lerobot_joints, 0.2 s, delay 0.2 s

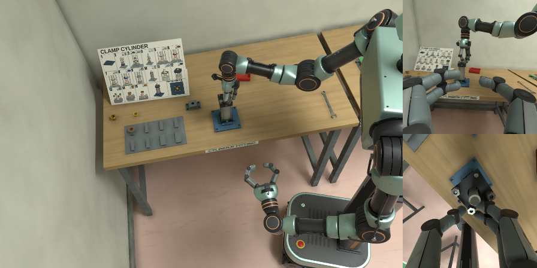R joints 34 0 67 0 -102 104, 591 -239 1041, 0 0 -100, -24 -97 0, 14, tips 0 -16 146, 12 15 146, -12 15 147. L joints -11 11 84 114 -73 -20, 422 94 1080, 37 -92 11, -93 -37 0, 29, tips 0 24 129, 12 -23 131, -12 -23 131. Torso joints 943. Base. Camera 395 754 2317, 19 -52 -84, -97 -21 -9
{"right_j1.pos": 34.1, "right_j2.pos": 0.2, "right_j3.pos": 67.3, "right_j4.pos": 0.3, "right_j5.pos": -101.6, "right_j6.pos": 104.1, "right_grip.pos": 11, "right_thumb_x.pos": 0.0, "right_thumb_y.pos": -15.7, "right_thumb_z.pos": 145.6, "right_index_x.pos": 11.5, "right_index_y.pos": 15.2, "right_index_z.pos": 146.4, "right_middle_x.pos": -11.5, "right_middle_y.pos": 15.3, "right_middle_z.pos": 147.1, "left_j1.pos": -10.8, "left_j2.pos": 10.9, "left_j3.pos": 83.6, "left_j4.pos": 113.5, "left_j5.pos": -72.5, "left_j6.pos": -20.1, "left_grip.pos": 23, "left_thumb_x.pos": 0.0, "left_thumb_y.pos": 23.5, "left_thumb_z.pos": 129.2, "left_index_x.pos": 11.5, "left_index_y.pos": -23.0, "left_index_z.pos": 130.6, "left_middle_x.pos": -11.5, "left_middle_y.pos": -22.7, "left_middle_z.pos": 130.5, "t1.pos": 942.8, "forward.pos": 0.0, "left.pos": 0.0, "turn_left.pos": 0.0}

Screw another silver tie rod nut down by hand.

{"right_j1.pos": 34.1, "right_j2.pos": 0.2, "right_j3.pos": 67.3, "right_j4.pos": 0.2, "right_j5.pos": -101.6, "right_j6.pos": 104.3, "right_grip.pos": 2, "right_thumb_x.pos": 0.0, "right_thumb_y.pos": -10.7, "right_thumb_z.pos": 145.6, "right_index_x.pos": 11.5, "right_index_y.pos": 9.4, "right_index_z.pos": 146.4, "right_middle_x.pos": -11.5, "right_middle_y.pos": 8.3, "right_middle_z.pos": 146.3, "left_j1.pos": -10.8, "left_j2.pos": 10.9, "left_j3.pos": 83.6, "left_j4.pos": 113.5, "left_j5.pos": -72.5, "left_j6.pos": -20.1, "left_grip.pos": 23, "left_thumb_x.pos": 0.0, "left_thumb_y.pos": 23.6, "left_thumb_z.pos": 129.2, "left_index_x.pos": 11.5, "left_index_y.pos": -22.4, "left_index_z.pos": 130.8, "left_middle_x.pos": -11.5, "left_middle_y.pos": -22.6, "left_middle_z.pos": 130.1, "t1.pos": 942.8, "forward.pos": -0.1, "left.pos": 0.0, "turn_left.pos": 0.0}
